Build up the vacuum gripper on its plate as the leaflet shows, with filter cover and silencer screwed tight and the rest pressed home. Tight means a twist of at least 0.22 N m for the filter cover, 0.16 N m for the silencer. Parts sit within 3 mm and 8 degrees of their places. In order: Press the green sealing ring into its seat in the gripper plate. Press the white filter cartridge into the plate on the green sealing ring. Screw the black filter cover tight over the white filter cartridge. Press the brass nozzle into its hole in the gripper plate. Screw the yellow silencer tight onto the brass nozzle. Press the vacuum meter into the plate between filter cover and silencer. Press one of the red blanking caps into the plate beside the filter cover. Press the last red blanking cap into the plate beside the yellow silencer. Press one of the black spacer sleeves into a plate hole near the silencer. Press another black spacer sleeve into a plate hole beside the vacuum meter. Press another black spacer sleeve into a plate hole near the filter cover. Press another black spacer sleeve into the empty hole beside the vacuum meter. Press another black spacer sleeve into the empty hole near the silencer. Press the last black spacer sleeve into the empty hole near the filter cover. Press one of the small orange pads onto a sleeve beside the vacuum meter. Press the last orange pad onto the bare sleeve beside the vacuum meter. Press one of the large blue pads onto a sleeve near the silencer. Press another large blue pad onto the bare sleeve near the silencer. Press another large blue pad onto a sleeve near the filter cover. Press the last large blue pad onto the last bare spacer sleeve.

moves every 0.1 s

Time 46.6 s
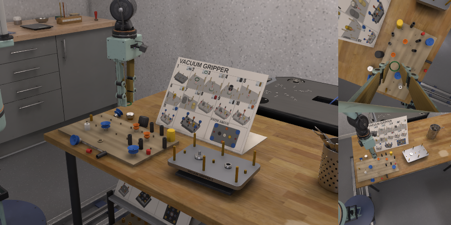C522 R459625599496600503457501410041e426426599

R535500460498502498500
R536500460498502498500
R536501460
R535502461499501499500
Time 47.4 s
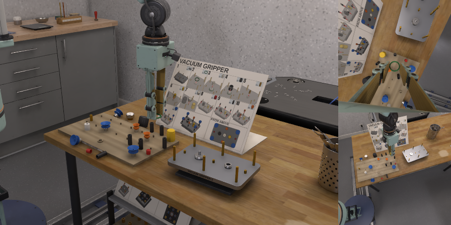C522 R489624567497600502453500412041e432436577

R535500461499502498500
R534501462499502499500
R535501462
R535500462498502498500
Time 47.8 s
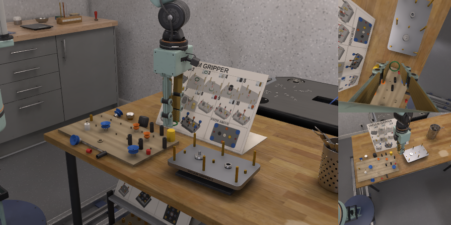C522 R501624553496600503451500413041e436443567

R535501462
R534504463499501498500
R532509466499501498500
R528513470
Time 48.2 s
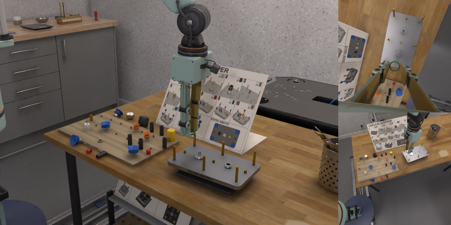C522 R515626538496600503449500414041e440454558

R524517476
R518520482
R511520489
R506519495
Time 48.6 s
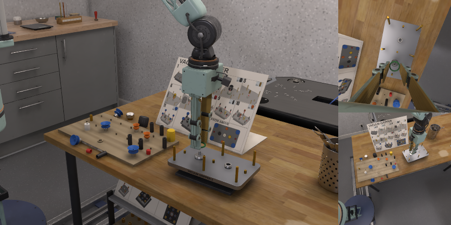C522 R524634529497600502449500414041e444465554

R501517499
R500516500
R499511501
R500508501
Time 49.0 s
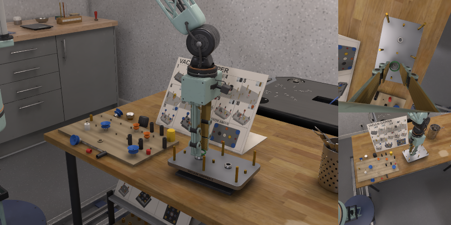C522 R524639529498600501449500414041e445469553

R500504501
hold
hold
R500500500
R500501500
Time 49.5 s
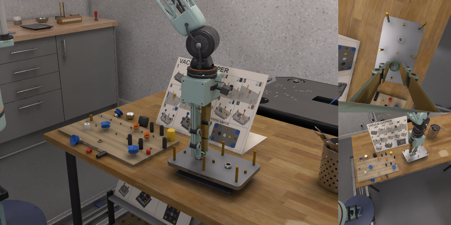C522 R524640529498600501449500414041e446469553

R500502500
R500503500
R500503501
R500503501
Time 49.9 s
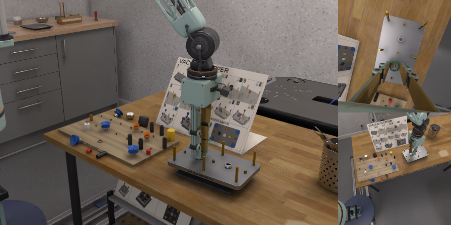C522 R524641529498600501449500414041e446470553

R500503500
R500503500
R500503500
R500503500
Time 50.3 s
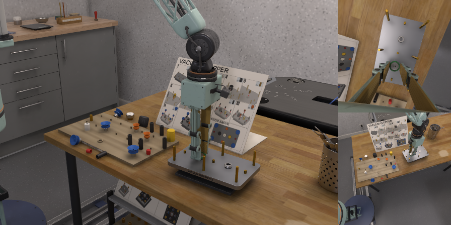C522 R524642529498600501449500414041e446471553

R500503500
R500503500
R500503500
R500504500
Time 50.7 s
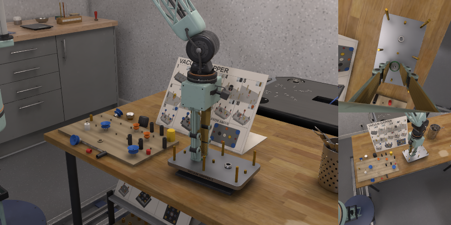C522 R524644529498600501449500414041e447472553

R500503500
R500502500
hold
hold
R500502500
R500503500
hold
R500504500
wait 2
R500503500
R500501500
R500500500
R500498500
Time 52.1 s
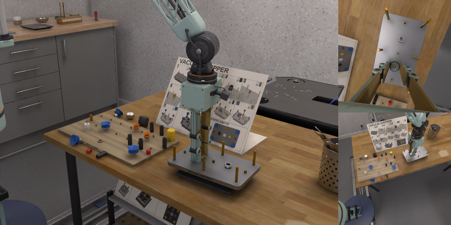C522 R524644529498600501449500414041e447473553

hold
hold
hold
R500501500
R500502500
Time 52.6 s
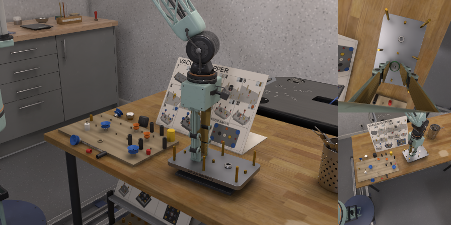C522 R524644529498600501449500414041e447472553

hold
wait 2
R500500500500500500515
R500500500500500500506
hold
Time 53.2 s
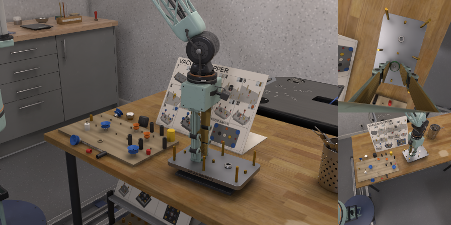C522 R524644529498600501449500414047e447473553

hold
hold
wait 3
R500497500
R500494500500500500489
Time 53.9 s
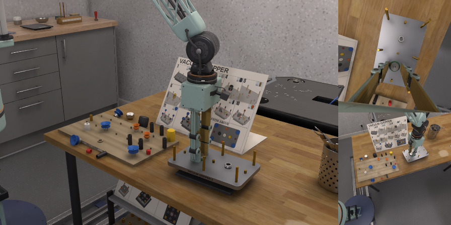C522 R524644529498600501449500414047e447472553

hold
R500497500
hold
hold
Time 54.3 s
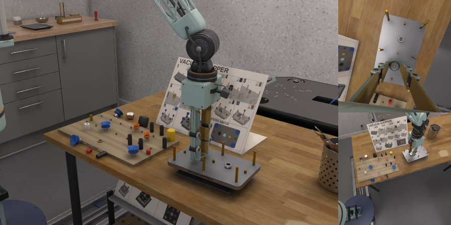C522 R524642529498600501449500414047e446471553

R500502500
R500503500
R500504500
R500503500
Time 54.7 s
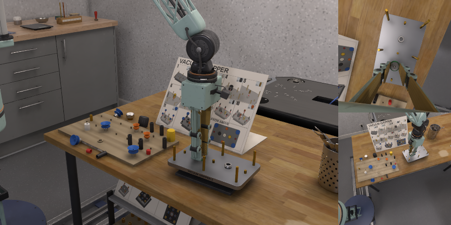C522 R524643529498600501449500414036e447472553

R500504500
R500505500
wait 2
R500503500500500500504
R500500500
R500493500
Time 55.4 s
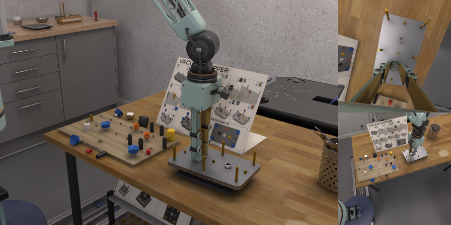C522 R524643529498600501449500414040e447472553

R500483500
R500472500
R499465501
R495464504
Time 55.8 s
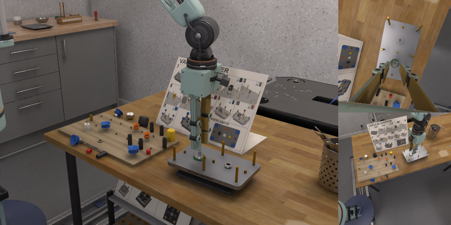C522 R524632530499600501449500414040e444464554

R489465508
R477473516500501501500
R468481522
R462489527
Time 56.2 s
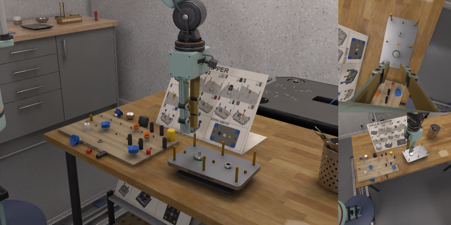C522 R513621537500600501448500414040e437450558

R459495529501501502500
R457501531
R457504531501501502503
R457504531501501502503
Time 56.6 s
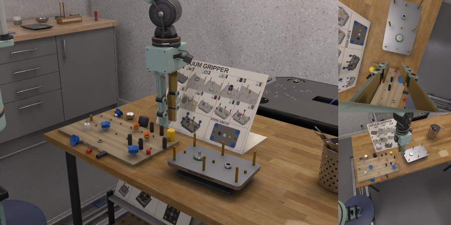C522 R496622549500600501447500415040e432439564

R457504531501501502503
R457504531501501502495
R457504530501501502494
R457504530501501502500
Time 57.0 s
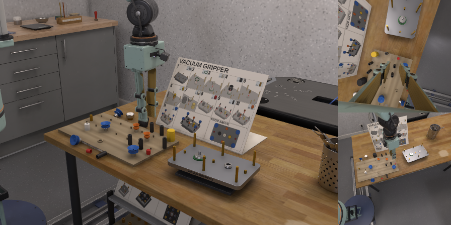C522 R478623561500600501446500416037e428431571

R457504530501501502500
R457504531501501502500
R456504531501501502500
R457504531501501502500
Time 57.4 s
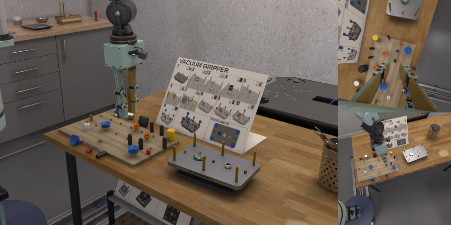C522 R459625574500600501445501417037e426427578

R457504530501501502503
R457504530501501502500
R457505531501501502500
R458504531500501502494
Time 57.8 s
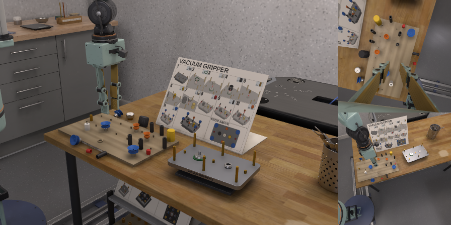C522 R442626587500600501443501418040e425424587

R458504530500501502500
R459506529500501502500
R461509529
R465515527501501502500
